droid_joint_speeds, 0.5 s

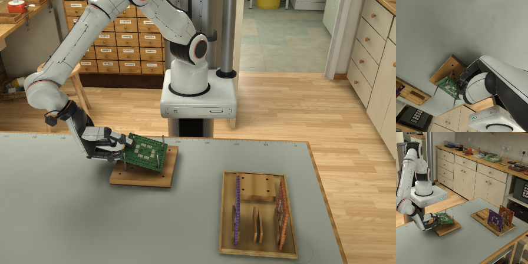R joints 41 38 89 -5 102 5, 518 -176 75, -4 97 -22, -2 -22 -97, 6, tips 22 50 177, 34 78 178, 9 76 177, -15 61 80, -31 59 73. Torso joints 455. Base. Camera 1461 37 772, -83 0 -56, 0 100 1

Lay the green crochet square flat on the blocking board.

[0.00, 0.00, 0.00, 0.00, 0.00, 0.00, 0.93, -0.001, -0.002, 0.000, 0.000, 0.007, 0.000, 0.000, 0.008, 0.000, 0.001, -0.002, 0.004, -0.001, -0.001, 0.003, 0.000, 0.000, 0.000, 0.000]
